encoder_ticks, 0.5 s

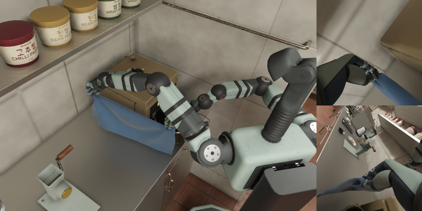R joints 93 -7 93 96 34 6 -93, 313 289 214, 8 39 -92, -21 91 36, 0, tips 9 30 106, 18 40 105, 2 42 107, -11 38 102. L joints 133 26 -37 67 -12 -15 8, 575 615 236, 12 8 -99, -78 -61 -14, 1, tips 14 -29 105, 22 -42 105, 3 -43 106, -11 -38 102. Torso joints 772. Camera -389 519 1086, 69 -17 -71, -19 -98 5
3106,1972,3108,3139,2435,2114,987,0,9,30,106,18,40,105,2,42,107,-11,38,102,3563,2348,1632,2807,1912,1872,2142,1,14,-29,105,22,-42,105,3,-43,106,-11,-38,102,772

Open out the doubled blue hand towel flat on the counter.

3106,1972,3108,3139,2436,2114,988,0,15,52,97,16,29,100,4,33,102,-11,38,102,3563,2348,1632,2807,1912,1872,2142,0,14,-50,97,16,-32,102,4,-35,102,-11,-38,102,772
